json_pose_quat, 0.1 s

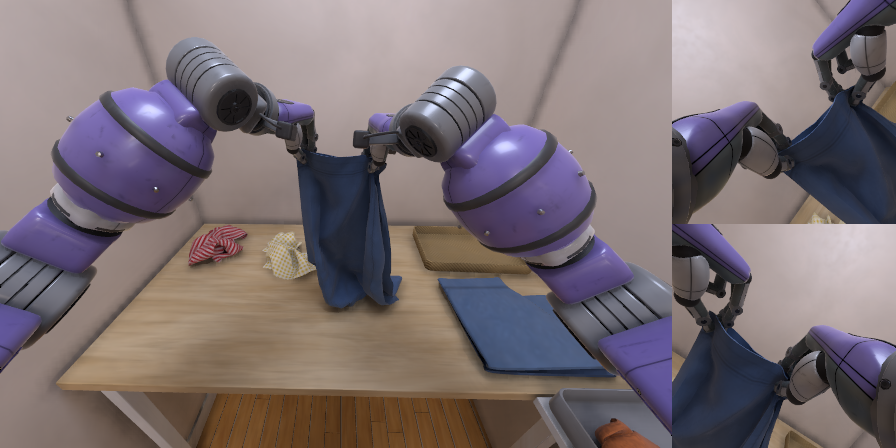R 627 -69 1207, 52 11 -85, 85 7 53, 1, tips 15 39 123, 24 55 126, 6 56 125, -10 43 56. L 641 62 1221, 50 -6 -87, -77 42 -48, 0, tips 16 -40 124, 24 -54 126, 6 -53 124, -10 -43 56. Base. Head 0 32. Camera 170 0 1351, 85 0 -52, 0 -100 0
{"right": {"position": [0.627, -0.069, 1.207], "rotation": [0.163, 0.644, 0.713, 0.224], "gripper": 0.001, "thumb": [0.015, 0.039, 0.123], "index": [0.024, 0.055, 0.126], "middle": [0.006, 0.056, 0.125], "ring": [-0.010, 0.043, 0.056]}, "left": {"position": [0.641, 0.062, 1.221], "rotation": [0.201, -0.512, 0.819, -0.165], "gripper": 0.000, "thumb": [0.016, -0.040, 0.124], "index": [0.024, -0.054, 0.126], "middle": [0.006, -0.053, 0.124], "ring": [-0.010, -0.043, 0.056]}, "base": [0.000, 0.000, 0.000], "head": [-0.001, 0.551]}

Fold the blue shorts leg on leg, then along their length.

{"right": {"position": [0.626, -0.067, 1.206], "rotation": [0.161, 0.645, 0.713, 0.223], "gripper": 0.000, "thumb": [0.018, 0.058, 0.115], "index": [0.021, 0.043, 0.120], "middle": [0.005, 0.046, 0.120]}, "left": {"position": [0.640, 0.063, 1.219], "rotation": [0.197, -0.512, 0.820, -0.162], "thumb": [0.017, -0.061, 0.115], "index": [0.021, -0.042, 0.120], "middle": [0.005, -0.044, 0.120], "ring": [-0.010, -0.042, 0.056]}}
